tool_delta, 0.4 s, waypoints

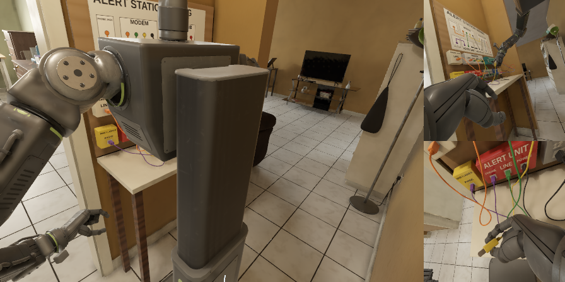R -193 429 833, -39 44 -81, -49 64 59, 0, tips 5 34 102, 23 44 105, 6 38 53, -8 36 47, -18 35 43. L -299 555 504, 59 63 51, 2 62 -79, 17, tips 12 -19 104, 13 -60 106, 6 -37 62, -8 -34 55, -18 -33 50. Base. Camera 1386, 3 44 90, 100 -7 0

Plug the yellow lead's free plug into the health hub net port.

R461501419492520547500t508513495i493487494m500499502r500499501l500500500 L500500500500500500501t500500500i500499500m500500500r500500500l500499499 B500500500
